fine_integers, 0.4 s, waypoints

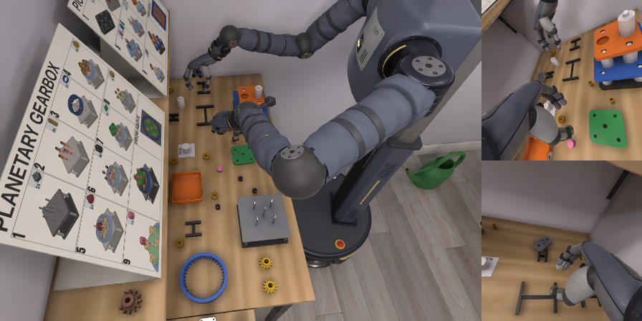R 620 -103 925, 4 33 -94, 99 -14 -1, 40, tips 15 19 124, 24 74 125, 6 74 125, -10 40 66, -22 40 59. L 479 108 924, 0 0 -100, -71 71 0, 40, tips 15 -19 124, 23 -74 125, 7 -73 125, -10 -40 66, -21 -39 60. Base. Camera 399 740 1710, 3 -56 -83, -99 -10 3
61969,-10273,92470,-21855,-18875,-3668,3988,1483,1925,12437,2368,7416,12491,615,7412,12516,-973,3994,6615,-2169,3957,5923,47876,10812,92433,12020,-29016,-41,3951,1454,-1921,12434,2338,-7407,12530,670,-7337,12519,-1005,-4012,6622,-2109,-3903,5976,0,0,0

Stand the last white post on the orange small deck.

69805,-11748,87812,-22520,-17420,-4770,4003,1492,1931,12438,2365,7420,12489,612,7416,12513,-977,3997,6591,-2155,3957,5928,47860,10802,92467,12021,-29010,-48,3966,1461,-1917,12435,2336,-7412,12528,672,-7340,12521,-1010,-4008,6592,-2078,-3907,5991,4,2,4
